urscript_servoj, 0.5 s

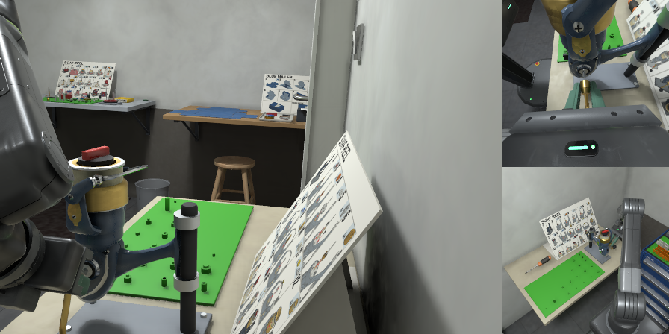R joints 46 67 52 31 98 -143, 472 -342 98, -1 74 -67, 100 1 0, 18. Torso joints 471. Base. Camera 747 -768 373, -13 96 -25, 99 15 5
servoj([0.8018, 1.1713, 0.9124, 0.5441, 1.7090, -2.4878])
rq_move(213)
set_torso([0.471])
set_base([0.000, 0.000, 0.0000])

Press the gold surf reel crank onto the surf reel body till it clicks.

servoj([0.7905, 1.1507, 0.9509, 0.5492, 1.6886, -2.4888])
rq_move(231)
set_base([0.000, 0.000, 0.0001])
